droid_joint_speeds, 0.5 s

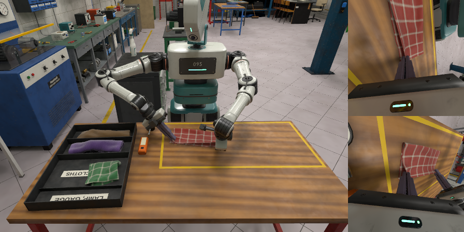R joints 71 67 -86 117 -78 48 -131, 411 -140 841, 11 63 -77, 13 76 64, 2. L joints 86 0 -103 36 -66 112 -63, 460 94 843, -59 10 -80, -79 14 60, 2. Torso joints 308. Base. Camera 1299 -106 1535, -85 -2 -53, -1 100 -2

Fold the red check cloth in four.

[0.00, -0.01, 0.00, -0.02, 0.01, 0.02, 0.00, 0.87, -0.01, -0.04, -0.01, -0.07, 0.00, 0.03, -0.04, 0.87, 0.000, 0.000, 0.000, 0.000]
